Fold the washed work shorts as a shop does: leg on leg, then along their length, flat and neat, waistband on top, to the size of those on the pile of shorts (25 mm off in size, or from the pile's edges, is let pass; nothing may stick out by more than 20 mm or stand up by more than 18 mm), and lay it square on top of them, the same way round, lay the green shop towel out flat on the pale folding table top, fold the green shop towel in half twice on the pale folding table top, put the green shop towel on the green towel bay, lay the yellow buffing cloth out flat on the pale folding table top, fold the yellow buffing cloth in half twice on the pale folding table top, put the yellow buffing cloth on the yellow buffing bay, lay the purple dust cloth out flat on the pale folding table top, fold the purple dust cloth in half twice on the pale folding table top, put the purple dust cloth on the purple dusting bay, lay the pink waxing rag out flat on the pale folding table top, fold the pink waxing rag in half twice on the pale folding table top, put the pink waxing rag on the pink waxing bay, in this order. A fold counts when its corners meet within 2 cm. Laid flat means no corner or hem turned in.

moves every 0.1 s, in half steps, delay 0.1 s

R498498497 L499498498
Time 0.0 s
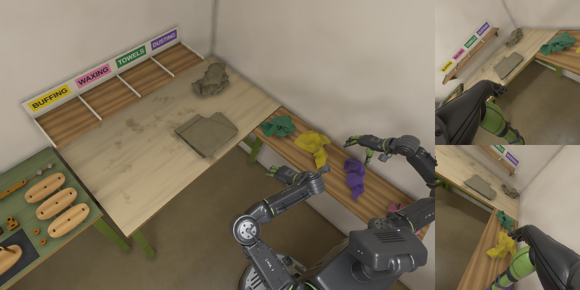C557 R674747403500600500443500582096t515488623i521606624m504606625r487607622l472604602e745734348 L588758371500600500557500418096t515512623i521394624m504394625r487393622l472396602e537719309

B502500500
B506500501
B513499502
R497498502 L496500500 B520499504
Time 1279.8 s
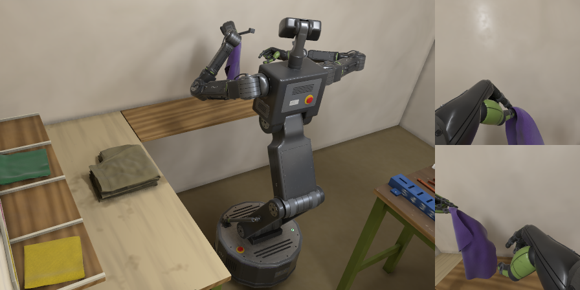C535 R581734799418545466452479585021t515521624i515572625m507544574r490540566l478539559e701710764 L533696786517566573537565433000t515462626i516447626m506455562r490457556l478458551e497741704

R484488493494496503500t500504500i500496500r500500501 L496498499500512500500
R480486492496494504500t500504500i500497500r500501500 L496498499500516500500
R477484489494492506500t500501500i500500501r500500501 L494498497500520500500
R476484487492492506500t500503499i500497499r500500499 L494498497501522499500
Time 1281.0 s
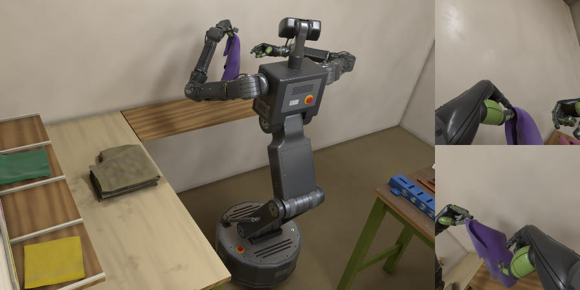C535 R566724793421528445440487579016t515525624i515568625m507544574r490540566l478539559e690716773 L531696787548566558504565424000t515462626i516447626m506455562r490457556l478458551e490740697

R476484487492492506500 L494498500500522500500
R474484489492494506500 L496498499501522499500
R473484487492494506500e473522513 L497496500501522499500
R476484487492492506500 L497496500500522500500
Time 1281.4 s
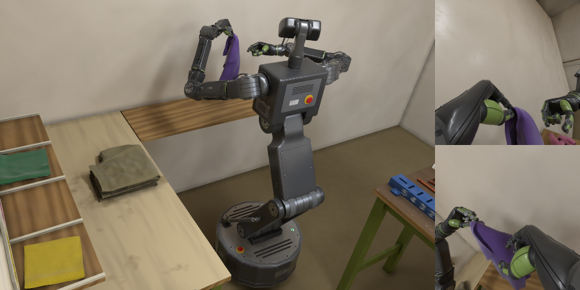C535 R561721791423522439437490577016t515525624i515568625m507544574r490540566l478539559e684720776 L531696788557566550491565424000t515462626i516447626m506455562r490457556l478458551e490738698

R479484490492492506500 L497498500500520500500
R482484490494494506500 L497498500500518500500
R486488492496496504500 L497498500500514500500
R490490493497496503500e483516503 L500496497500510500500
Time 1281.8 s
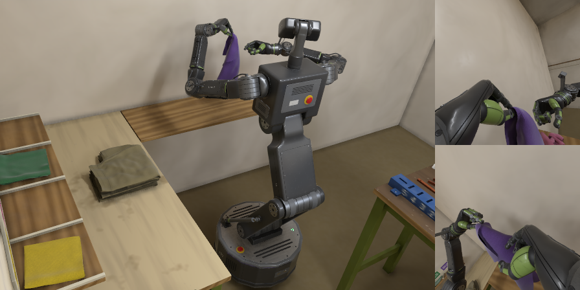C535 R557719789426516435433491574016t515525624i515568625m507544574r490540566l478539559e681722777 L530696788562566542482565426000t515462626i516447626m506455562r490457556l478458551e491737701

R494494494
L500498497500502500500
hold
hold
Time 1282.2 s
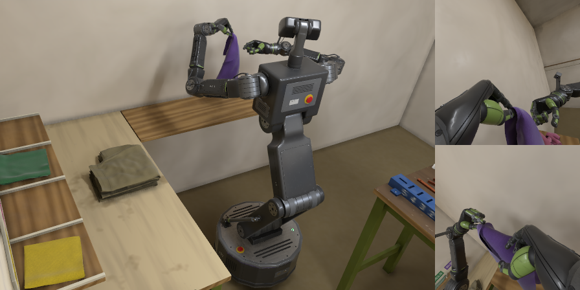C535 R556718789426515434432491573016t515525624i515568625m507544574r490540566l478539559e679724778 L530696788564566540479565427000t515462626i516447626m506455562r490457556l478458551e491736701

hold
hold
R501496499
hold
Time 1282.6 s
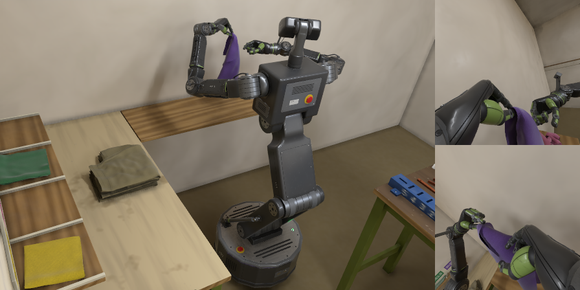C535 R556718789426515434432491573016t515525624i515569625m507544574r490540566l478539559e679724778 L530696788564566540479565427000t515462626i516447626m506455562r490457556l478458551e491736701

hold
hold
hold
hold
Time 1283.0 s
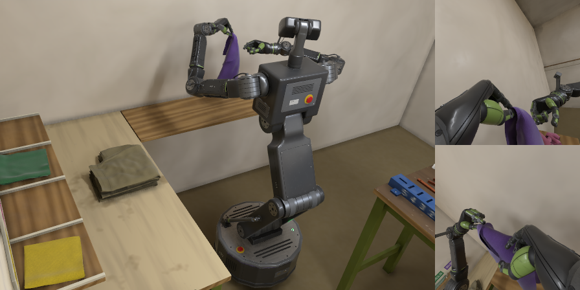C535 R557718789426515434432491573016t515525624i515568625m507544574r490540566l478539559e679724777 L530696788564566540479565427000t515462626i516447626m506455562r490457556l478458551e491736701

hold
hold
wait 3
R493500493
R487500487
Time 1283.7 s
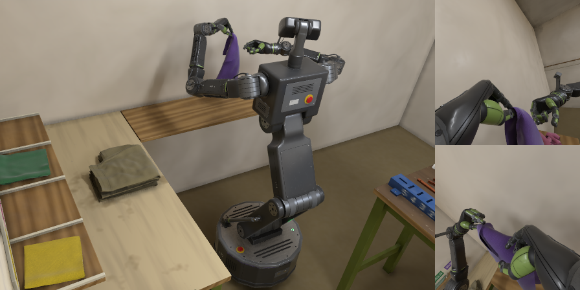C535 R556718789426515434433491573016t515525624i515569625m507544574r490540566l478539559e679724778 L530696788564566540479565427000t515462626i516447626m506455562r490457556l478458551e491736701

R480500480499500501500
R474500475
R470500471i500499500
R470500473
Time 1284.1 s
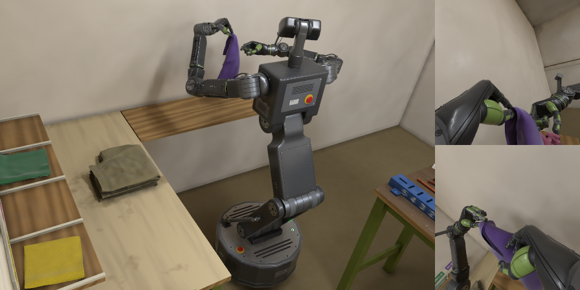C535 R552718785426514434432491573016t515525624i515568625m507544574r490540566l478539559e677724779 L530696788564566540479565427000t515462626i516447626m506455562r490457556l478458551e491736701

R472502472
R470504471
R472502472
R473500473
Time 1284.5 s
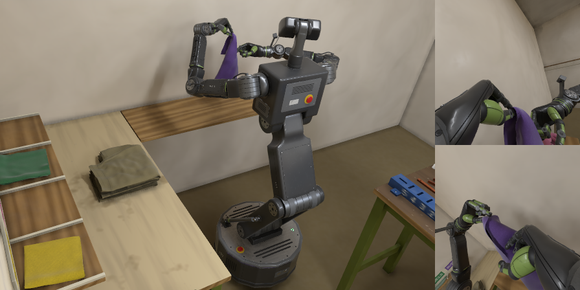C535 R545719780426514434432491573015t515525624i515568625m507544574r490540566l478539559e672723781 L530696788564566540479565427000t515462626i516447626m506455562r490457556l478458551e491736701

R480500478
R484500482
R493498490
hold
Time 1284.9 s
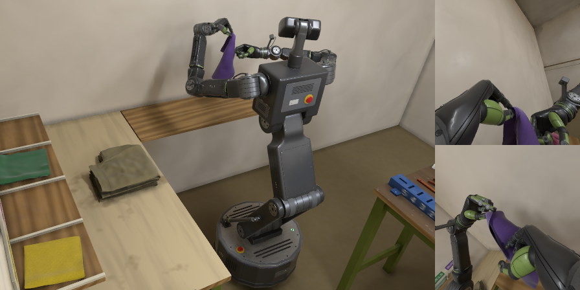C535 R541720776426514434432491573015t515525624i515568625m507544574r490540566l478539559e668720783 L530696788564566540479565427000t515462626i516447626m506455562r490457556l478458551e491736701

hold
hold
hold
hold
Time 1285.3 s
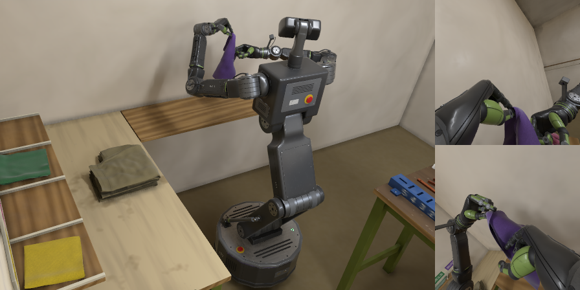C535 R541720776426514434433491573015t515525624i515568625m507544574r490540566l478539559e668719783 L530696788564566540479565427000t515462626i516447626m506455562r490457556l478458551e491736701

hold
hold
hold
hold
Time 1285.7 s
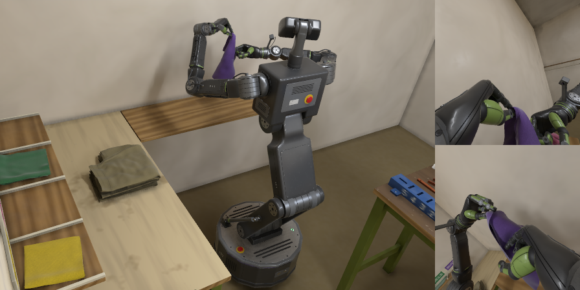C535 R541720776426514434433491573015t515525624i515568625m507544574r490540566l478539559e668719783 L530696788564566540479565427000t515462626i516447626m506455562r490457556l478458551e491736701

hold
hold
hold
hold
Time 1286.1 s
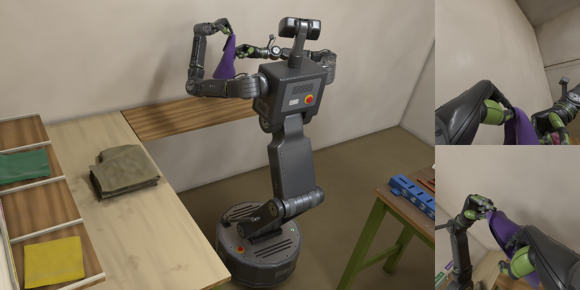C535 R541720776426514434433491573015t515525624i515568625m507544574r490540566l478539559e668719783 L530696788564566540479565427000t515462626i516447626m506455562r490457556l478458551e491736701

hold
hold
hold
hold
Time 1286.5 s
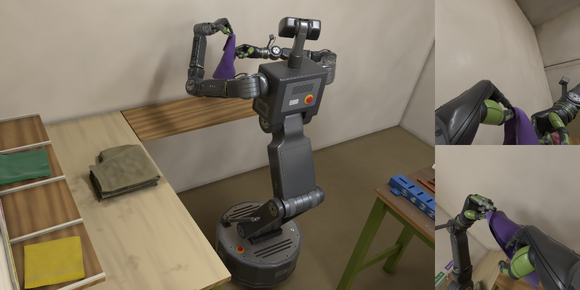C535 R541720776426514434433491573015t515525624i515568625m507544574r490540566l478539559e668719783 L530696788564566540479565427000t515462626i516447626m506455562r490457556l478458551e491736701

hold
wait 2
R499498493
R497500489
R494500486
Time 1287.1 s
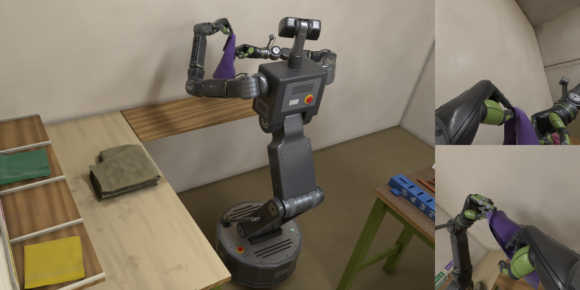C535 R541720775426514434433491573015t515525624i515568625m507544574r490540566l478539559e668719783 L530696788564566540479565427000t515462626i516447626m506455562r490457556l478458551e491736701

R494498486
R496498484500502500500
R498498484
R500498489
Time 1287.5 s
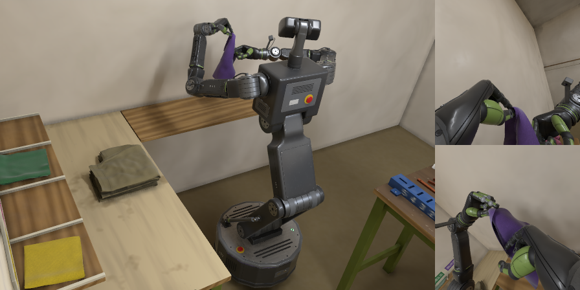C535 R540720773426514434433492574015t515525624i515568625m507544574r490540566l478539559e667717784 L530696788564566540479565427000t515462626i516447626m506455562r490457556l478458551e491736701

hold
R500498497
hold
hold
